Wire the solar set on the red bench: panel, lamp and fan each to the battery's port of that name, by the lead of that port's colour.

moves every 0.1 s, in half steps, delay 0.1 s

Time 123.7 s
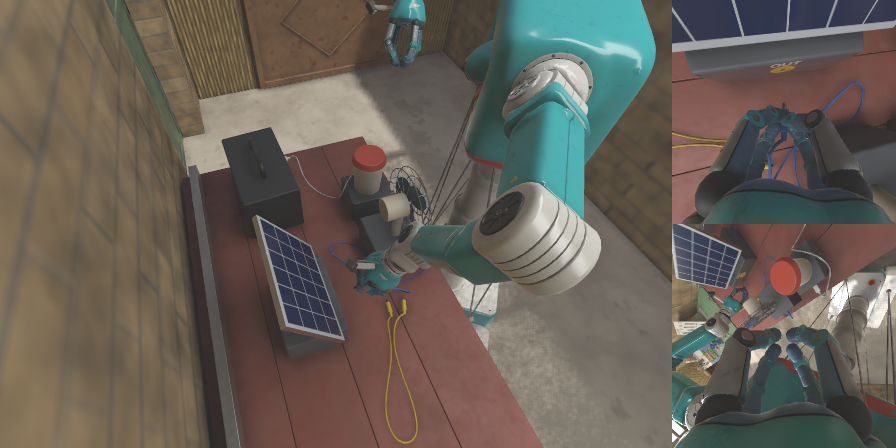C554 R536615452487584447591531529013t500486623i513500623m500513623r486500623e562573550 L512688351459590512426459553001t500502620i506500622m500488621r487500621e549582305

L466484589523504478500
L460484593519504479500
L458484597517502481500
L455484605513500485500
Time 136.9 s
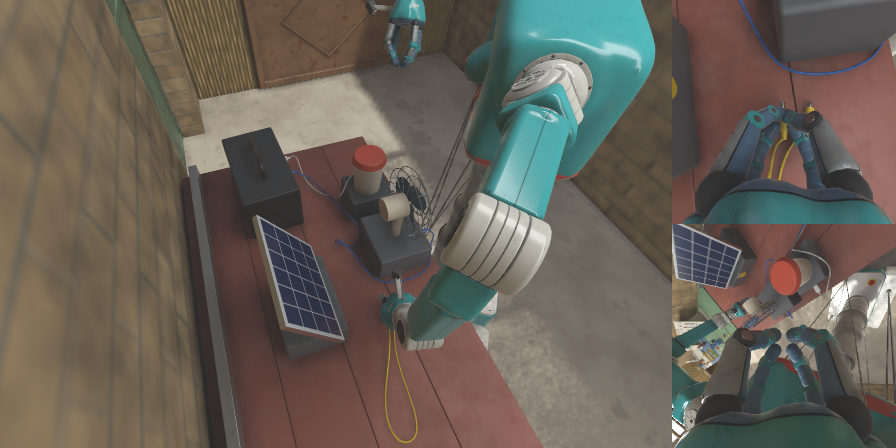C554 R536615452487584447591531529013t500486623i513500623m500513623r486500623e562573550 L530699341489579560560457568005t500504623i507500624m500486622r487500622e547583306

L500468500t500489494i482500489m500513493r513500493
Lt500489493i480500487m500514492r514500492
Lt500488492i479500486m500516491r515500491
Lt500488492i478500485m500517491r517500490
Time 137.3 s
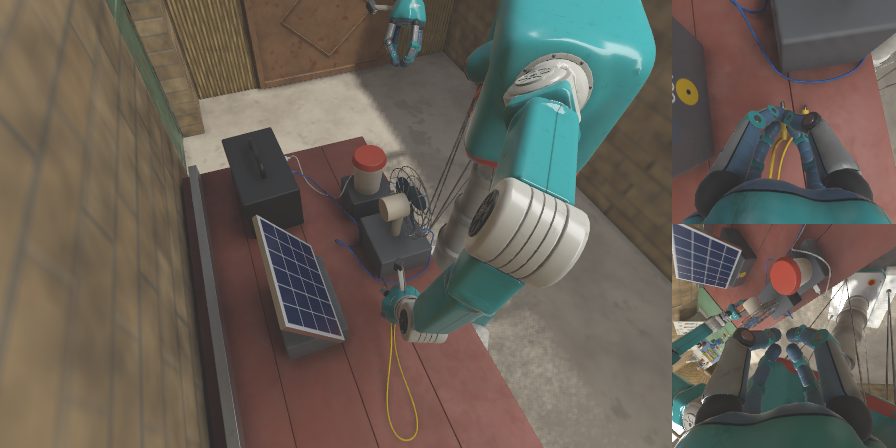C554 R536615452487584447591531529013t500486623i513500623m500513623r486500623e562573550 L530694341489579560560457568003t500503623i507500624m500486622r487500622e549580306

L498496502500498500500t500487491i477500484m500518490r518500489
L479496513496490500500t500487491i476500483m500519489r519500488
L456494529488480501500t500486491i475500482m500520488r520500488
L429488551482468499500t500486491i474500481m500521487r521500487
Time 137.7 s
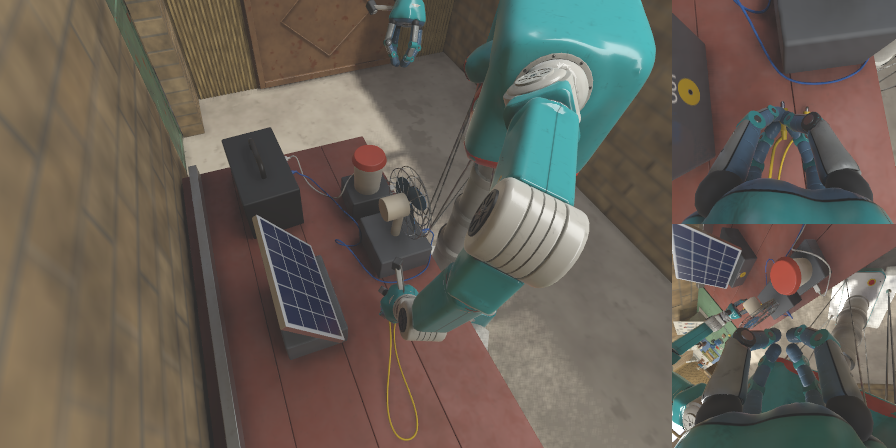C554 R536615452487584447591531529013t500486623i513500623m500513623r486500623e562573550 L527694343486580558556458572002t500502622i507500624m500486622r488500622e549580306

L412480568478460496500t500485490i473500480m500522486r522500486
L417472584477458492500t500485489i472500478m500523485r523500484
L428464593479460487500t500484488i471500477m500524484r524500483
L447458600481466485500t500483488i470500476m500525483r525500483
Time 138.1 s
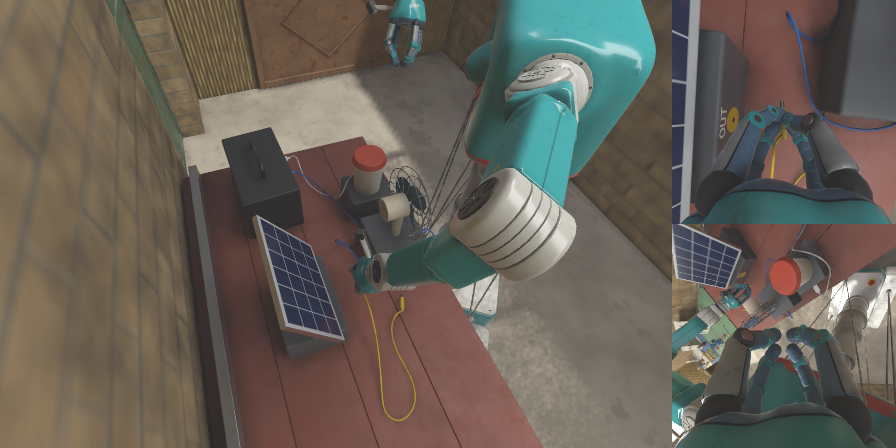C554 R536615452487584447591531529013t500486623i513500623m500513623r486500623e562573550 L509690358476589539531469590001t500501621i507500624m500486622r488500622e543580309

L453454607481472483500t500483487i469500475m500526482r526500482
L464456613479474483500i468500474m500527481r526500481
L466456617477476484500t500482486i467500472m500528480r527500479
L468460616471476488500
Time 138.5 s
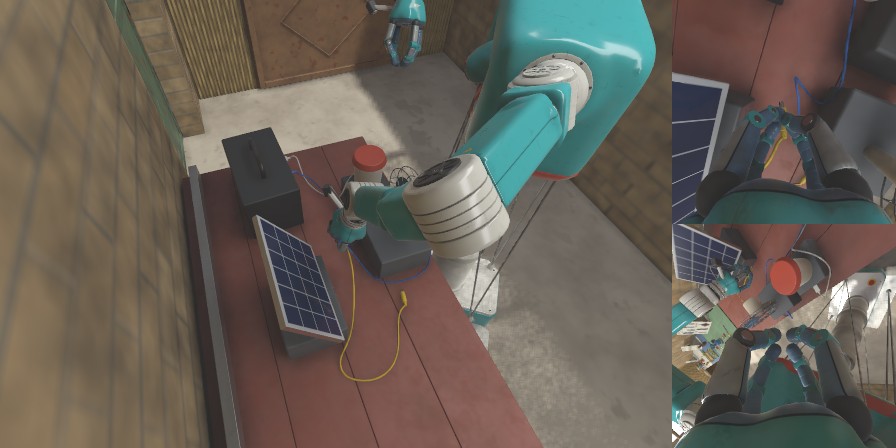C554 R536615452487584447591531529013t500486623i513500623m500513623r486500623e562573550 L500681382481596520507481598000t500500621i507500624m500487622r489500622e526582322

L464466615466474496500
L457476611460466509500
L453488603459458523500e427520669
Re500502502 L456506589468452534500t500481485i466500470m500529478r528500478e451530664
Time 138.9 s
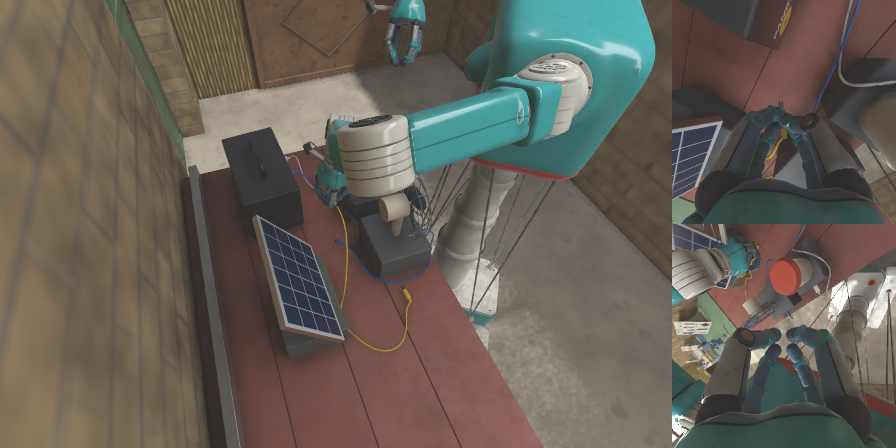C554 R536615452487584448591531529013t500486623i513500623m500513623r486500623e562573550 L491676405480597490484506599000t500500621i507500624m500487622r489500622e507586354

L463522573477450542500t500479482i463500465m500532474r531500473
L474536556485450545500t500478481i462500463m500533472r533500471
L487548543493450547500t500478480i461500461m500534471r533500470
L500556530501448548500t500477479i461500460m500535469r534500469
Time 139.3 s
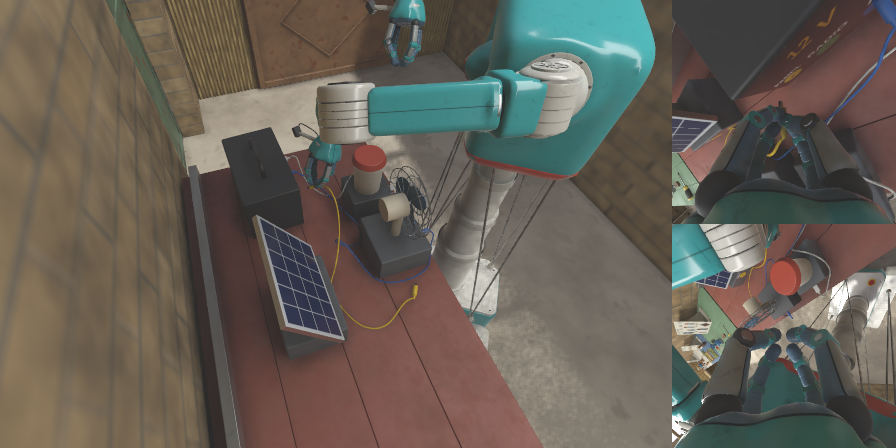C554 R536615452487584447591531529013t500486623i513500623m500513623r486500623e562573550 L483682420461585464446511584000t500499621i507500624m500487622r489500622e504597381

L511560519507450548500i460500458m500536468r534500467
L519556507509458540500t500478481i462500462m500534471r533500471
L518544499506468530500t500483487i467500473m500528480r527500480
L512522497503482518500i468500473r526500480
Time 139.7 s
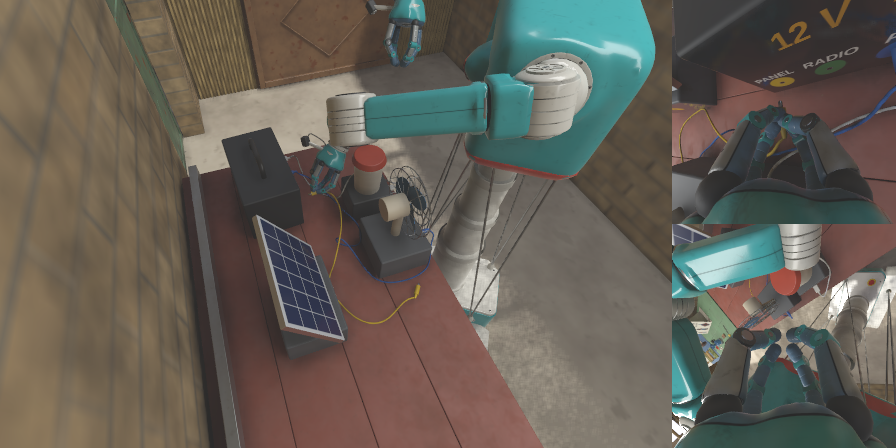C554 R536615452487584447591531529013t500486623i513500623m500513623r486500623e562573550 L485694423451572452422487561000t500499620i507500624m500487622r489500622e509612392

L506504498502494506500
hold
hold
L481502493494510494500
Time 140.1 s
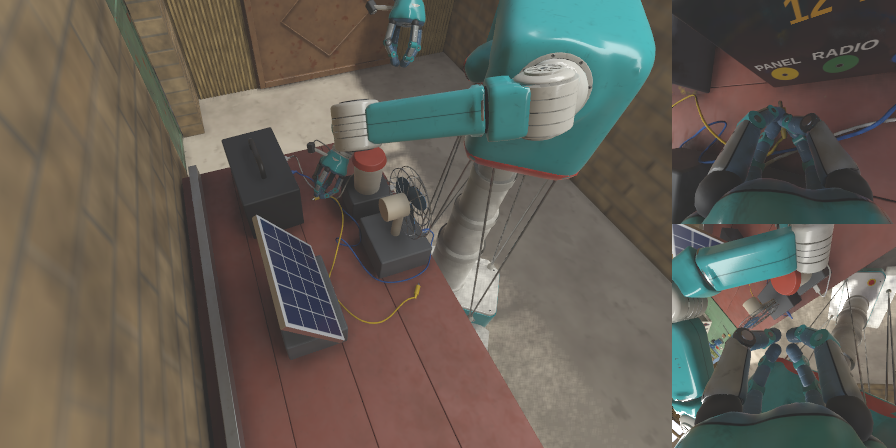C554 R536615452487584447591531529013t500486623i513500623m500513623r486500623e562573550 L486696422450571450419482556000t500499621i507500624m500487622r489500622e509613392

L461506487489518489500
L463504486491512491500
L477500490498504496500
L487498493
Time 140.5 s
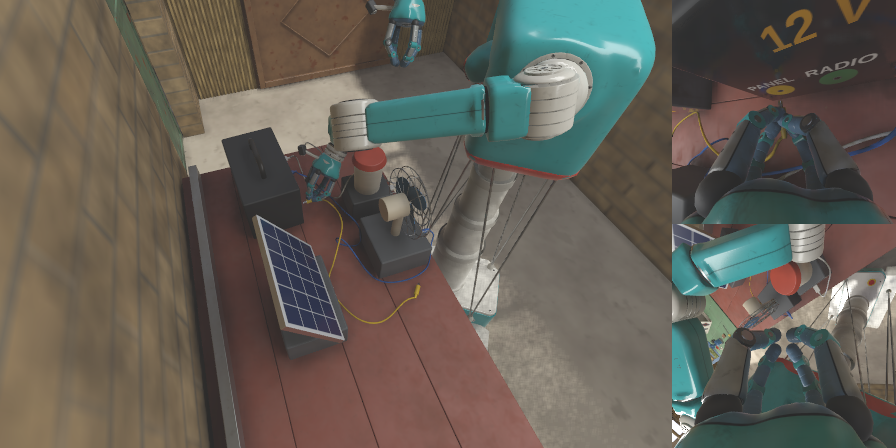C554 R536615452488584447591531529013t500486623i513500623m500513623r486500623e562573550 L479698420450571450423490563000t500499621i507500624m500487622r489500622e509613391

L492496495
L494496496
L496498496
L498498496
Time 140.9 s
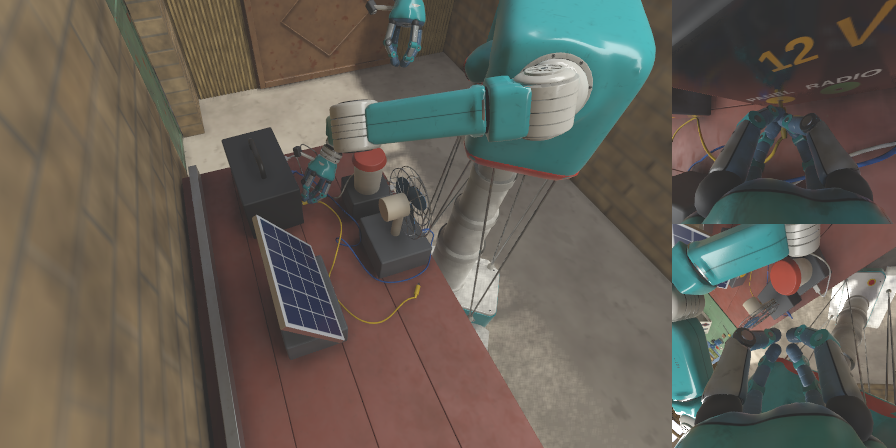C554 R536615452487584447591531529013t500486623i513500623m500513623r486500623e562573550 L477698419450571451423490563000t500499621i507500624m500487622r489500622e509613391

L498498494t500482485i466500470m500529478r528500477
Lt500480482i463500465m500532474r531500473
L498498496t500478479i461500460m500535469r534500469
Lt500477478i460500458m500536468r535500467
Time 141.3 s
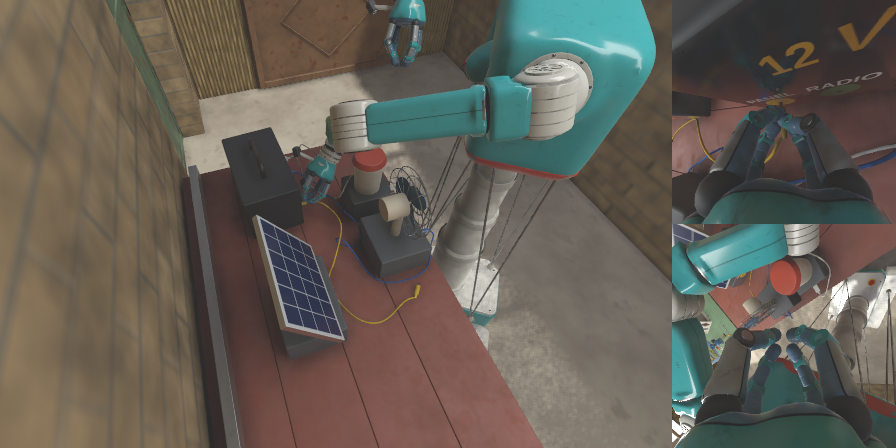C554 R536615452487584447591531529013t500486623i513500623m500513623r486500623e562573550 L477698419450571451423490564000t500499620i507500624m500487622r489500622e508613390

hold
hold
L496498494
L493498492
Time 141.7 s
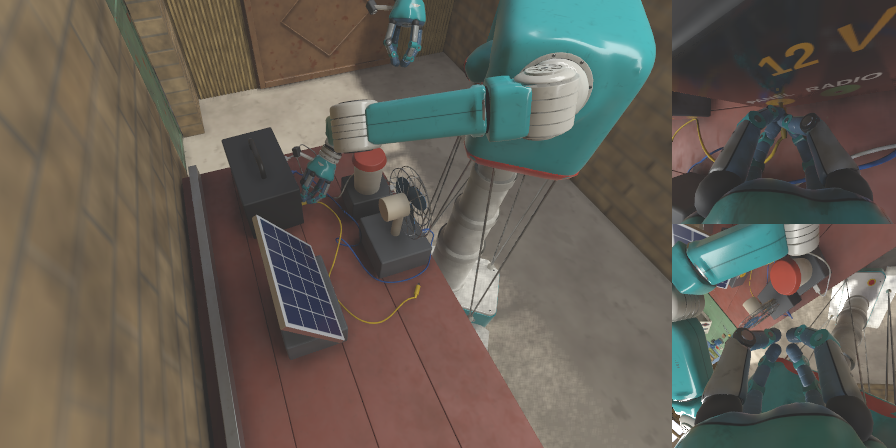C554 R536615452487584447591531529013t500486623i513500623m500513623r486500623e562573550 L477698419450571451423490564000t500499620i507500624m500487622r489500622e509613390

L489498493
L485498491
L483498489
L481500487
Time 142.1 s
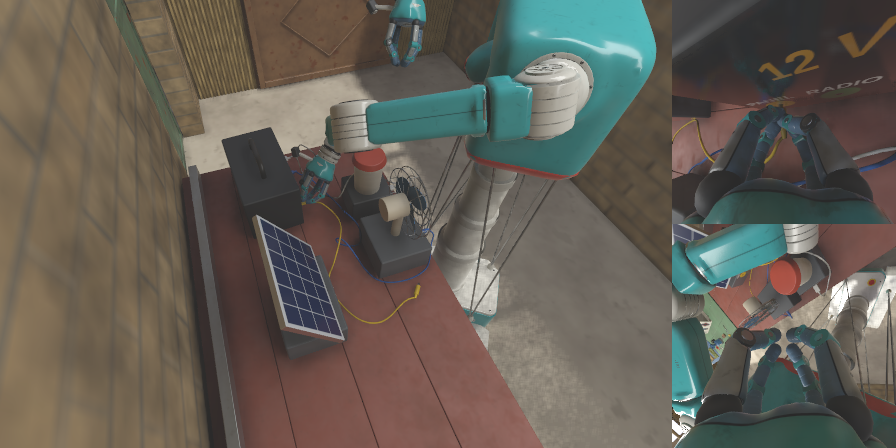C554 R536615452487584447590532529013t500486623i513500623m500513623r486500623e562573550 L476698419450571451423490564000t500499620i507500624m500487622r489500622e508613390

L481500487
hold
hold
hold
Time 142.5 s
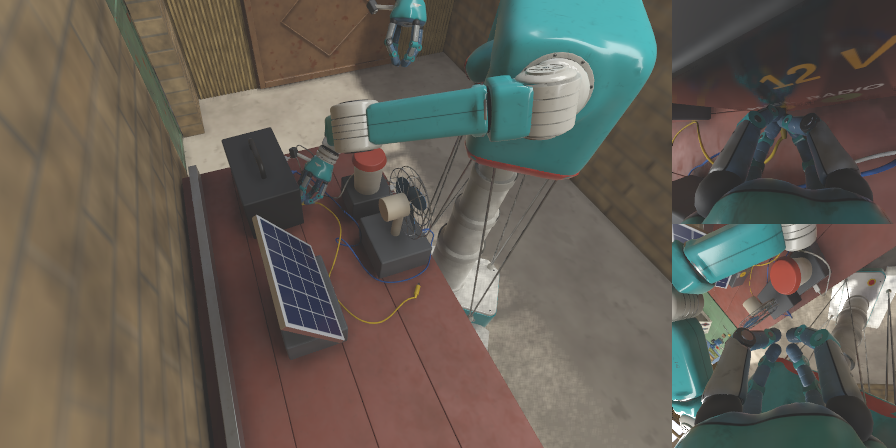C554 R536615452487584447590532529013t500486623i513500623m500513623r486500623e562573550 L475698419450572451423490564000t500499620i507500624m500487622r489500622e508612390

L491500493t500480482i463500463m500534471r532500471
L496500494t500495493i479500482m500520486r519500486
L500500496t500514501i504500496m500501498r499500498
L502500498t500518503i513500500m500493502r491500502
